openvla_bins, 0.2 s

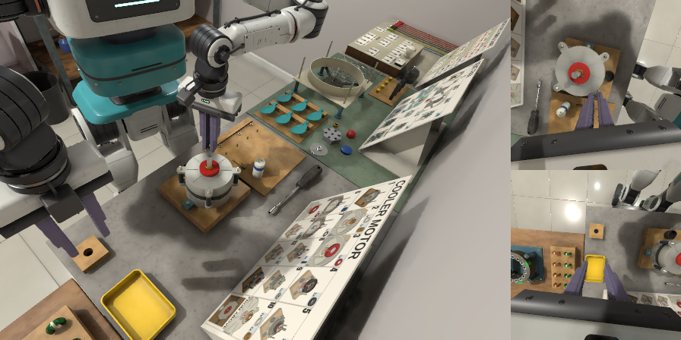R -268 107 458, -13 63 76, 69 -50 53, 39. L -115 -64 727, -13 63 76, -94 -33 11, 9. Base. Camera 654, 13 -63 -76

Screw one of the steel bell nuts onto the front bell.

128 128 128 128 128 128 79 128 128 128 124 146 150 48 128 128 128
